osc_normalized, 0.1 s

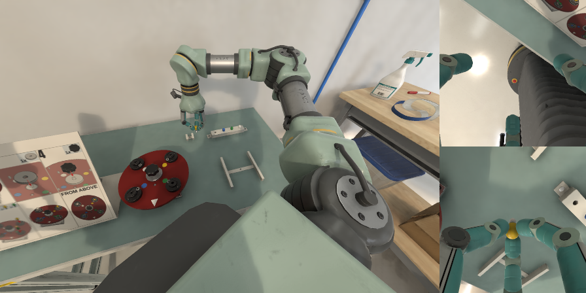R 508 -291 143, 0 0 -100, -24 -97 0, 9, tips 0 -13 146, 11 7 147, -10 6 147. L 426 300 240, 0 0 -100, 64 -77 0, 94, tips 0 55 147, 48 -27 147, -48 -27 146. Base. Camera 86 -53 532, 51 -45 -73, -66 -75 0

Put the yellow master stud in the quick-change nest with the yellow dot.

[-0.033, 0.175, 0.022, 0.000, 0.000, 0.000, 1.00, 0.000, 0.000, 0.000, 0.000, 0.000, 0.000, 0.000, 0.000, 0.000, 0.000, 0.002, -0.001, 0.000, 0.000, 0.000, -0.33, 0.000, 0.000, 0.000, 0.000, 0.000, 0.000, 0.000, 0.000, 0.000, 0.000, 0.000, 0.000]
